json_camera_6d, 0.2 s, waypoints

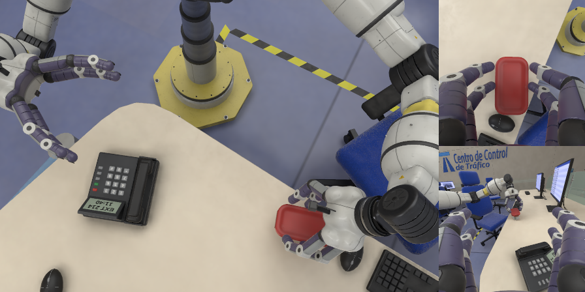R -323 -86 778, 92 38 -4, -38 90 -21, 202, tips 29 -117 235, 29 116 235, -29 116 235, -29 -116 235. L 229 215 904, -40 25 88, 23 -90 36, 87, tips 29 56 235, 29 -57 235, -29 -59 235, -29 59 235. Camera 1031, 0 -29 -96
{"right": {"position": [-0.323, -0.086, 0.778], "rotation": [0.043, -0.211, -0.977, -0.385, 0.899, -0.211], "gripper": 0.202, "thumb": [0.029, -0.117, 0.235], "index": [0.029, 0.116, 0.235], "middle": [-0.029, 0.116, 0.235], "ring": [-0.029, -0.116, 0.235]}, "left": {"position": [0.229, 0.215, 0.904], "rotation": [-0.888, -0.345, -0.304, 0.226, -0.903, 0.365], "gripper": 0.087, "thumb": [0.029, 0.056, 0.235], "index": [0.029, -0.057, 0.235], "middle": [-0.029, -0.059, 0.235], "ring": [-0.029, 0.059, 0.235]}}

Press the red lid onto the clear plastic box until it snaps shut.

{"right": {"position": [-0.323, -0.087, 0.777], "rotation": [0.043, -0.211, -0.977, -0.385, 0.899, -0.211], "gripper": 0.202, "thumb": [0.029, -0.117, 0.235], "index": [0.029, 0.116, 0.235], "middle": [-0.029, 0.116, 0.235], "ring": [-0.029, -0.116, 0.235]}, "left": {"position": [0.234, 0.217, 0.908], "rotation": [-0.888, -0.345, -0.305, 0.225, -0.903, 0.367], "gripper": 0.088, "thumb": [0.029, 0.056, 0.234], "index": [0.029, -0.056, 0.234], "middle": [-0.029, -0.039, 0.233], "ring": [-0.029, 0.039, 0.232]}}
